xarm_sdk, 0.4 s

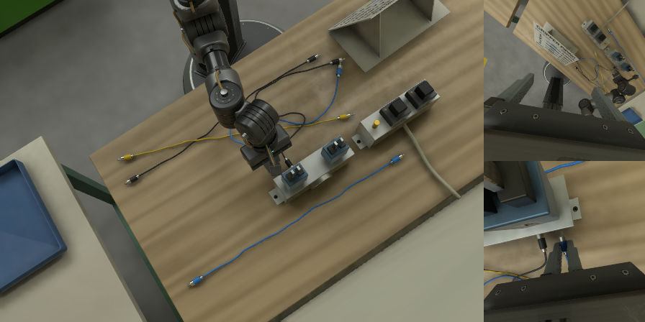R 393 -460 41, 23 -12 -97, -47 -88 0, 12. L 457 1 571, 0 0 -100, 0 -100 0, 110. Base. Camera 535 -691 1111, -19 18 -96, 87 48 -8
right.set_servo_cartesian([393.1, -459.9, 40.5, 179.9, -14.9, -28.0])
right.set_gripper_position(92)
left.set_servo_cartesian([457.0, 0.6, 571.0, -180.0, 0.0, 0.0])
left.set_gripper_position(850)
base.move(0.0, 0.0, 0.0)

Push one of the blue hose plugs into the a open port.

right.set_servo_cartesian([396.4, -461.2, 40.0, 179.9, -14.9, -28.0])
right.set_gripper_position(0)
left.set_servo_cartesian([457.1, 0.6, 571.2, -180.0, 0.0, 0.0])
